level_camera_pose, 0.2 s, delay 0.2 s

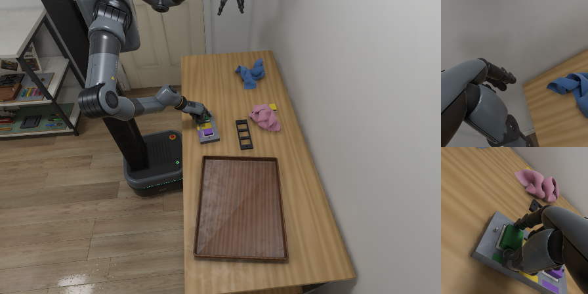R -118 918 833, 5 100 1, 99 -5 14, 13, tips 25 46 120, 29 109 122, 6 44 75, -13 40 66. L 46 642 1319, 0 100 0, -97 0 -25, 96, tips 17 13 122, 29 -106 123, 6 -107 125, -18 -107 121. Base. Camera 953, -1 81 59, 100 1 0
R470730458505600501599495514013t500500500i500500500m500500500r500500500 L512660580500600500403500475096t500500500i500500500m500500500r500500500 B500500500

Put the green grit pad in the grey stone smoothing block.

R470730458505600501599495514077t492434499i500497501r500500499
